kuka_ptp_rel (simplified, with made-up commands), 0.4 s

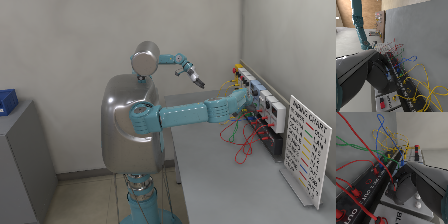R joints 108 16 -107 77 83 -26 -34, 659 27 176, 67 0 -74, 0 100 0, 0, tips 19 38 104, 19 54 106, 7 45 65. L joints 75 100 -61 124 -57 44 91, 439 341 228, 67 0 -74, 0 100 0, 11, tips 17 -28 107, 17 -66 108, 6 -43 75. Torso joints 268. Base. Camera 130 -1368 921, 4 90 -44, 99 -9 -9

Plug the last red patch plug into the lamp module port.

R: PTP_REL {A1 3.95, A2 2.30, A3 -2.01, A4 8.19, A5 -6.34, A6 -0.36, A7 10.47}
R: GRIP(12.8)
R: SET_thumb({thumb_x -0.5, thumb_y -8.0, thumb_z 0.4})
R: SET_index({index_x -1.3, index_y 8.0, index_z 1.6})
R: SET_middle({middle_x 0.0, middle_y -1.5, middle_z 6.0})
L: PTP_REL {A1 0.03, A2 0.19, A3 -0.01, A4 0.21, A5 0.05, A6 -0.09, A7 0.00}
L: GRIP(11.2)
SET_base({forward 0.4, left 0.1, turn_left 0.00})
